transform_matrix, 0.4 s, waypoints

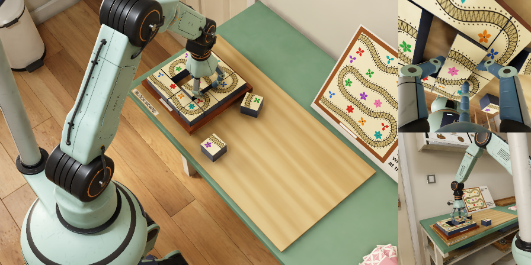R 441 148 74, 0 1 -100, 0 -100 -1, 61, tips 0 -49 147, 27 18 146, -29 18 145. Base. Camera -105 -651 1345, 28 45 -85, 78 -62 -7
matrix: 1.000 -0.003 0.002 0.441 -0.003 -1.000 0.010 0.148 0.002 -0.010 -1.000 0.074; gripper: 0.061; thumb: 0.000 -0.049 0.147; index: 0.027 0.018 0.146; middle: -0.029 0.018 0.145
base: 0.000 0.000 0.000

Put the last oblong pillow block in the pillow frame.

matrix: 1.000 -0.003 0.001 0.441 -0.003 -1.000 0.010 0.146 0.001 -0.010 -1.000 0.072; gripper: 0.046; thumb: 0.000 -0.040 0.146; index: 0.026 0.014 0.145; middle: -0.029 0.014 0.145
